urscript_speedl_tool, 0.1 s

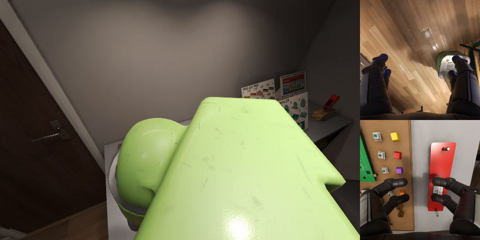R -62 710 368, 0 100 0, 30 0 -95, 44, tips 18 -30 130, 18 30 131, -18 30 131, -18 -30 131. L -469 620 -592, 0 100 0, 9 0 100, 126, tips 18 74 147, 18 -74 147, -18 -74 147, -18 74 147. Base. Head -85 40. Camera 780, 0 64 77, 100 0 0

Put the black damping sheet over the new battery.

speedl(in_tool([0.049, -0.116, -0.009, 0.00, 0.00, 0.00]), a=5) # right
rq_move(149) # right
set_thumb([0.000, -0.020, 0.020]) # right
set_index([0.000, 0.010, 0.010]) # right
set_middle([0.000, 0.000, 0.010]) # right
set_ring([0.000, -0.010, 0.010]) # right
speedl(in_tool([-0.001, -0.004, 0.002, 0.00, 0.00, 0.00]), a=5) # left
rq_move(0) # left
set_thumb([0.000, 0.000, 0.000]) # left
set_index([0.000, 0.000, 0.000]) # left
set_middle([0.000, 0.000, 0.000]) # left
set_ring([0.000, 0.000, 0.000]) # left
set_base([0.000, 0.000, 0.00])
set_head([0.00, 0.00])
